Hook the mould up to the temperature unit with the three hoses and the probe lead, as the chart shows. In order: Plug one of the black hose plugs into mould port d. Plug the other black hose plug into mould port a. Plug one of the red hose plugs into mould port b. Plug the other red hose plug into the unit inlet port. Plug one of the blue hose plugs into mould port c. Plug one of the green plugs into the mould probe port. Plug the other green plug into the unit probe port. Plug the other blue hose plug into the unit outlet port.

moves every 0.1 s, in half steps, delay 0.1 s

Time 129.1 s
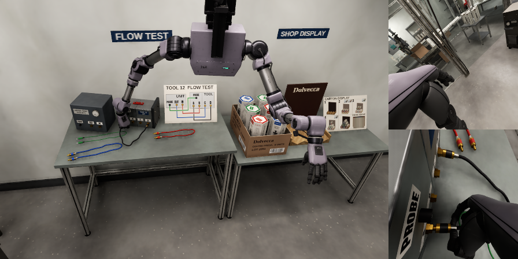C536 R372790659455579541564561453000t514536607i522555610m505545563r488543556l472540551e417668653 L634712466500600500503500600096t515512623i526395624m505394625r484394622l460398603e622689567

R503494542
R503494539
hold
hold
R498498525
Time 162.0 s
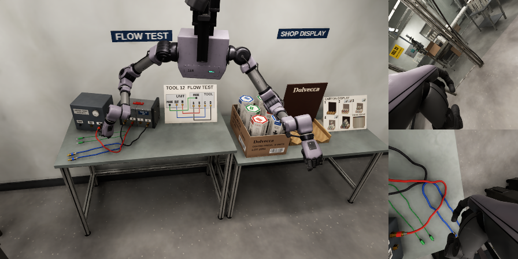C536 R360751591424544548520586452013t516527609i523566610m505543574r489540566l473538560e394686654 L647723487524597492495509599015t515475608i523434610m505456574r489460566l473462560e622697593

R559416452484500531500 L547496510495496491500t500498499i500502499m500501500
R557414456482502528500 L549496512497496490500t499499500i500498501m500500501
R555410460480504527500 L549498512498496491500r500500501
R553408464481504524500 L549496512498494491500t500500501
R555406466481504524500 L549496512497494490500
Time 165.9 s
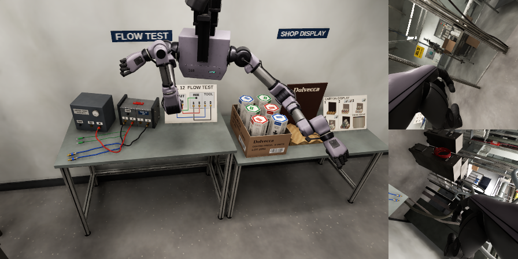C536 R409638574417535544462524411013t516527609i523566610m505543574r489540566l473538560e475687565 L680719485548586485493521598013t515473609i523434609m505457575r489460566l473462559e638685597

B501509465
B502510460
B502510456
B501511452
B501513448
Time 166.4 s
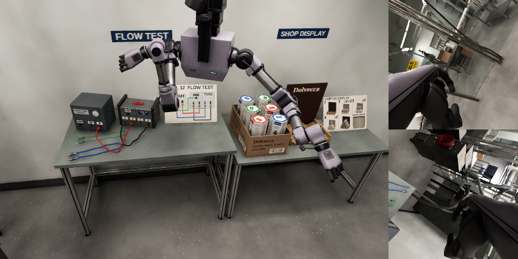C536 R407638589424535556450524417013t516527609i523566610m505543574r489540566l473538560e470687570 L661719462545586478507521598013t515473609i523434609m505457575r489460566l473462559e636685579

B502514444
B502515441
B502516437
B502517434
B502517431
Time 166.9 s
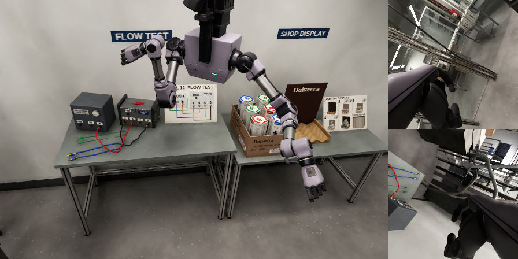C536 R407638611438535571433524430013t516527609i523566610m505543574r489540566l473538560e465687579 L628719433540586469528521594013t515473609i523434609m505457575r489460566l473462559e629685554

B503517429
B503518427
B503519424
B503520421
B503520419
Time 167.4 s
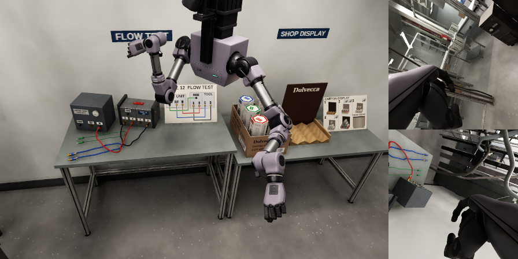C536 R414638639460535585416524450013t516527609i523566610m505543574r489540566l473538560e461687592 L578719407530586460553521583013t515473609i523434609m505457575r489460566l473462559e612685524

B503520419
B503521415
B503521415
B503521414
B504522412
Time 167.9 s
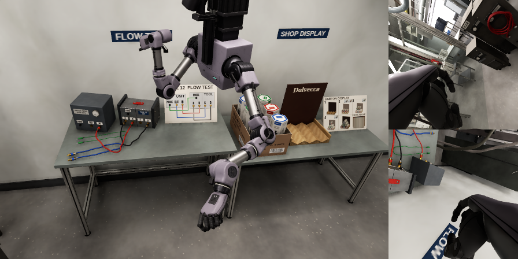C536 R430638667488535593405524478013t516527609i523566610m505543574r489540566l473538560e461687608 L515719395516586452575521563013t515473609i523434609m505457575r489460566l473462559e584685496

B504522412
B504522411
B503522411
B503522411
B503522413
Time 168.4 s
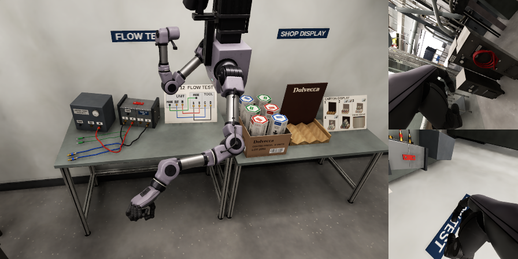C536 R456638689519535592403524510013t516527609i523566610m505543574r489540566l473538560e466687624 L448719405500586450592521535013t515473609i523434609m505457575r489460566l473462559e546685478

B504522412
B504521413
B503521413
B503521416
B503521417
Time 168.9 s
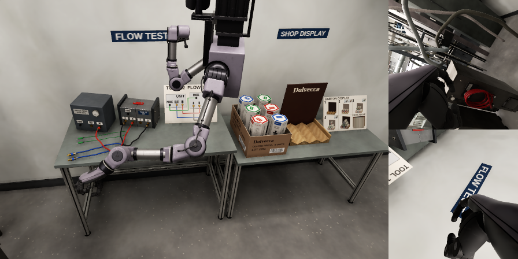C536 R488638702547535581412524541013t516527609i523566610m505543574r489540566l473538560e476687637 L389719435484586453598520503013t515473609i523434609m505457575r489460566l473462559e505685473

B503520420
B503519422
B503519422
B503519425
B503518428
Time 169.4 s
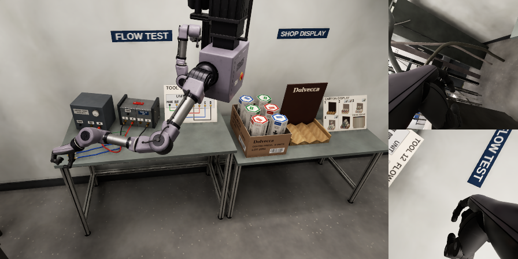C536 R518638704569535564428524565013t516527609i523566610m505543574r489540566l473538560e488687645 L346719478470586459595521475013t515473609i523434609m505457575r489460566l473462559e467685480

B502517431
B502516433
B502516436
B502515440
B502514444
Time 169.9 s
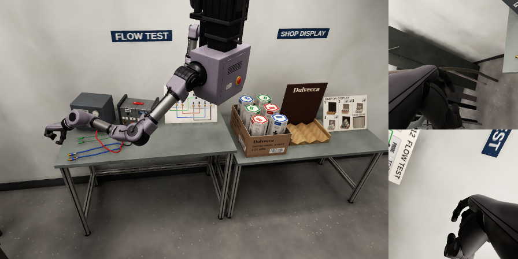C536 R544638699582535545446524581013t516527609i523566610m505543574r489540566l473538560e500687650 L321719523461586468585521452013t515473609i523434609m505457575r489460566l473462559e438685495

B502513447
B502512450
B501511455
B501510459
B501509463
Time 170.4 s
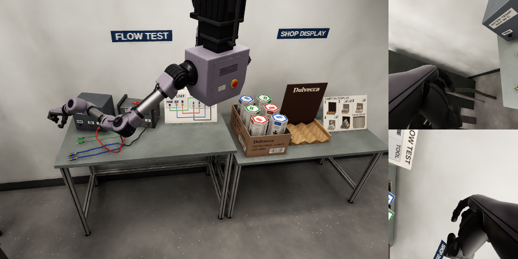C536 R562638691589535528462524589013t516527609i523566610m505543574r489540566l473538560e510687651 L309719559456586476575521437013t515473609i523434609m505457575r489460566l473462559e419685511

B501508468
B500508472
B500506477
B501505481
B501504485
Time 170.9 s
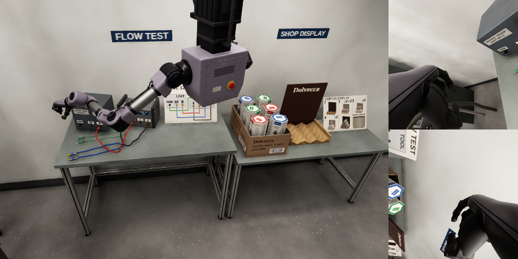C536 R571638685592535519472524593013t516527609i523566610m505543574r489540566l473538560e515687650 L306719581454586481568521429013t515473609i523434609m505457575r489460566l473462559e409685522

B500503489
B500501494
hold
hold
hold
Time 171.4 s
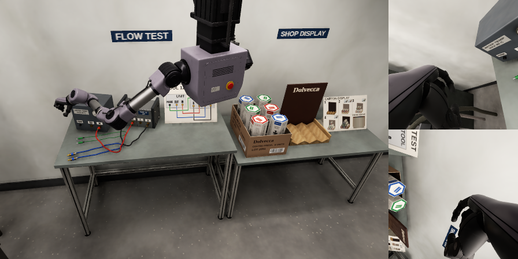C536 R573638683592535516475524594013t516527609i523566610m505543574r489540566l473538560e517687650 L306719587453587482565521427013t515473609i523434609m505457575r489460566l473462559e407685526

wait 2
R500502500 L500502500
R500508500e500508500 L500508500e500508500
R500516500e500516500 L500516500e500516500
R500524500e500524503 L500526500e500526500
R500532500e500532503 L500532500e500534500
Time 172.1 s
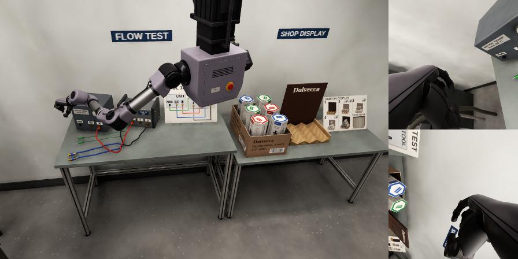C536 R573640683592535516475524594013t516527609i523566610m505543574r489540566l473538560e517689650 L306721587453587482565521427013t515473609i523434609m505457575r489460566l473462559e407687526

R500542500e500542500 L500542500e500542500
R500548500e501548494 L500548500e501546502
R500554500e502554490 L500554500e503548503
R500552500e501552492 L500550500e503548503
R500542500e500544500 L500542500e500542500
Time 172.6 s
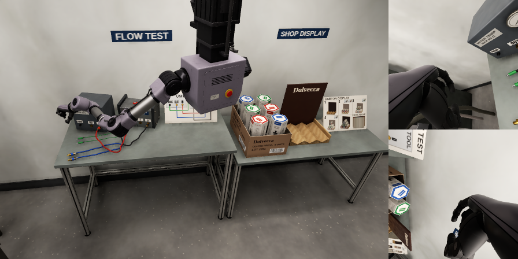C536 R573652683592535516475524594013t516527609i523566610m505543574r489540566l473538560e517701649 L306733587453587482566521427013t515473609i523434609m505457575r489460566l473462559e407698526

R500540500e500540503 L500540500e500542500
R500542500e500542500 L501542502e500542500
R500542500e502542499 L501544502e501542502
R500542500e500542500 L500542500e500542500
R500542500e500542500 L500542500e500542500
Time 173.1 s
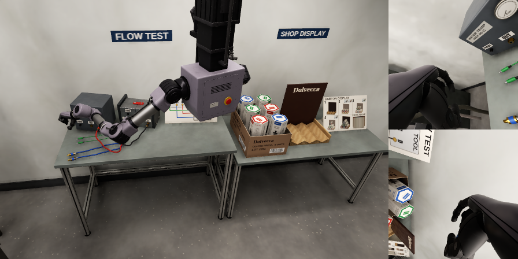C536 R573664683592535516475524594013t516527609i523566610m505543574r489540566l473538560e518712648 L306745587453587482565521427013t515473609i523434609m505457575r489460566l473462559e407710526

R500542500e500542500 L500540500e500542500
R500538500e500538503 L500538500e500540500
R500540500e500540500 L500540500e500540500
R500542500e500542500 L500542500e500542500
R500540500e500540503 L500540500e500542500
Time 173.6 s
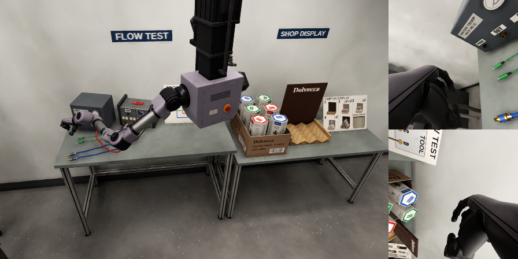C536 R573675683592535516475524594013t516527609i523566610m505543574r489540566l473538560e518723648 L306756587453586482565521427013t515473609i523434609m505457575r489460566l473462559e407721526

R500540500e498540501 L500540500e500542500
R500540500e498540501 L500538500e500540500
R500542500e500542500 L500542500e500542500
R500542500e500542503 L500542500e500542500
R500542500e500542500 L500542500e500542500
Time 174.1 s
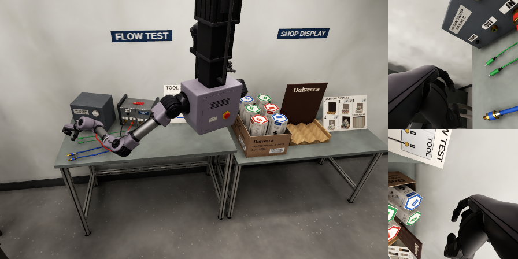C536 R573686683592535516475524594013t516527609i523566610m505543574r489540566l473538560e518735648 L306767587453586482565521427013t515473609i523434609m505457575r489460566l473462559e407732526

R500544500e500544497 L500544500e500542500
R500544500e500542500 L500544500e501544502
R500542500e498542501 L500542500e500542500
R500540500e498540501 L500540500e500542500
R500540500e498540501 L500542500e500542500
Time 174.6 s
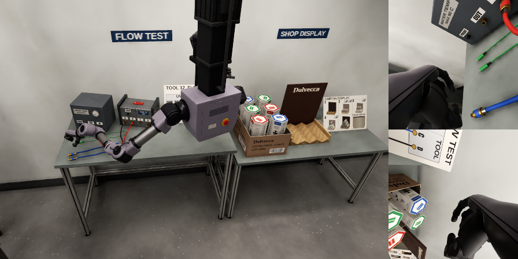C536 R573697683592535516475524594013t516527609i523566610m505543574r489540566l473538560e518746648 L306778587453587482565521427013t515473609i523434609m505457575r489460566l473462559e407743526

R500536500e499536506 L500538500e499540498
R500528500e497528513 L500528500e496534495
R500520500e498520510 L500518500e496524495
R500510500 L500510500
hold
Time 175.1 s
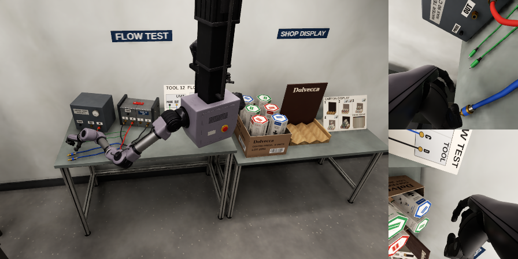C536 R573706683592535516475524594013t516527609i523566610m505543574r489540566l473538560e517754650 L306787587453586483565521427013t515473609i523434609m505457575r489460566l473462559e407753525

hold
hold
hold
L499518496
L499536493
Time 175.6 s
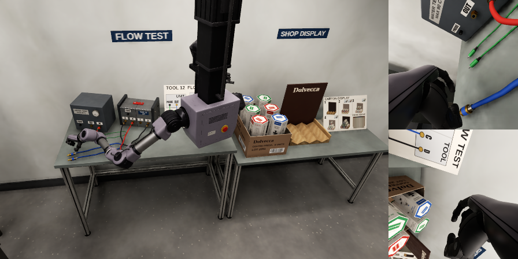C536 R573706683592535516475524594013t516527609i523566610m505543574r489540566l473538560e517755650 L306787587453586483565521427013t515473609i523434609m505457575r489460566l473462559e407753526

L502546493
L501544494
L500536497
L500524500
L500512500
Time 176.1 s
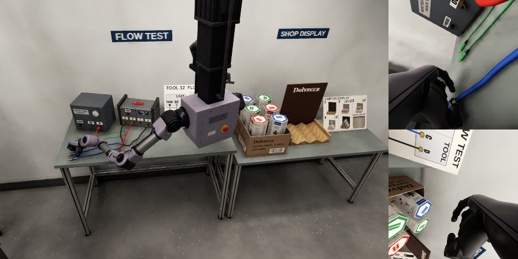C536 R573706683592535516475524594013t516527609i523566610m505543574r489540566l473538560e517755650 L306798585453587483565521427013t515473609i523434609m505457575r489460566l473462559e409757528

hold
L500504500
hold
Lt500498500i500501500
Lt500495500i499505500
hold
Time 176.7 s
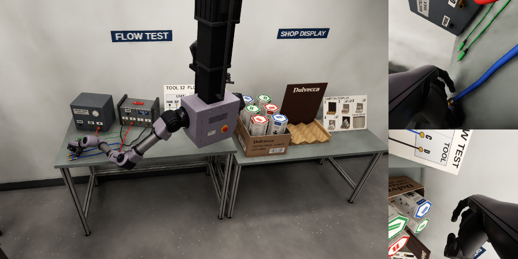C536 R573706683592535516475524594013t516527609i523566610m505543574r489540566l473538560e517755650 L306798585453586482565521427011t515472608i523435609m505457575r489460566l473462559e410758529

Li500505500
Li500505500
Lt501499500i500505500
Lt501498500i500505500
Lt501497500i500505500
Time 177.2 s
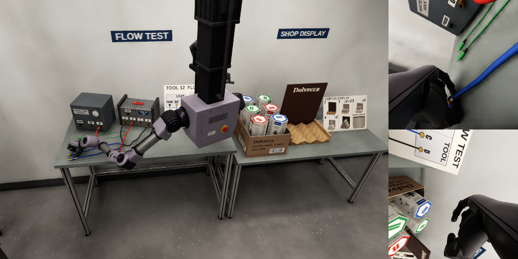C536 R573706683592535516475524594013t516527609i523566610m505543574r489540566l473538560e517755650 L306799585453587482565521427003t515468608i522443610m505457575r489460566l473462559e410758529

Lt501501500i500503500
Lt501498499i500502498m500500499r500500499
Lt501495498i500503497m500500497r500500497l500500498
Lt501495498
L500498500t501496499i500502499m500500497r500500497l500500497
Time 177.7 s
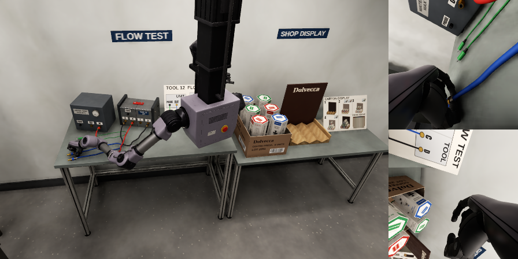C536 R573706683592535516475524594013t516527609i523566610m505543574r489540566l473538560e517755650 L306799585453587482565521427001t515467608i522445609m505457573r489460565l473462558e410758529

L498478501i500503499m500500497r500500497
L499458506497506500500m500500497r500500497l500500498
L502458519493524498500m500500497l500499498
L506474536486544496500m500500497r500499498
L511486548483556496500t501496499i500504499
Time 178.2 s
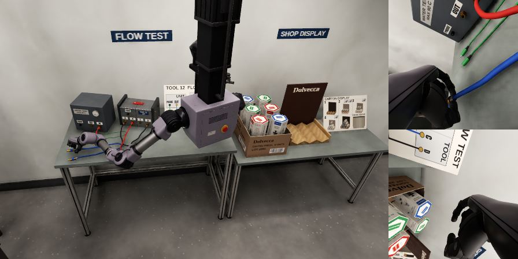C536 R573706683592535516475524594013t516527609i523566610m505543574r489540566l473538560e517755650 L306792588452586485556517419001t515467608i522445609m505456568r489460561l473462555e408755527

L514492551482560497500i500504498r500499498l500499499
L516492551483560498500t501495498i500505498m500499498r500499498l500499498
L518492553484562500500t501493497i500506497m500499498r500499498
L521492550486562501500m500500497r500499498l500499498
L527490548488564502500t501492497i499507496m500499498r500499498
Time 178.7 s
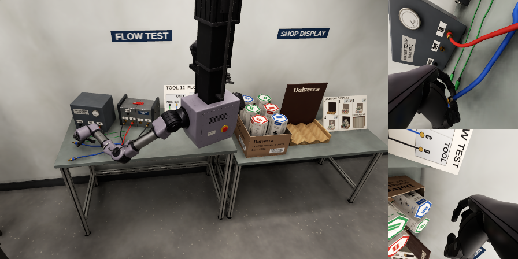C536 R573706683592535516475524594013t516527609i523566610m505543574r489540566l473538560e517755650 L310790602448585499505502400001t515467608i522446609m505456565r488458558l472460553e403751534

L536480543494564502500
L547470542498564501500m500499499l500500499
L563456539499560498500
L581446539499558498500
L593446537499554498500
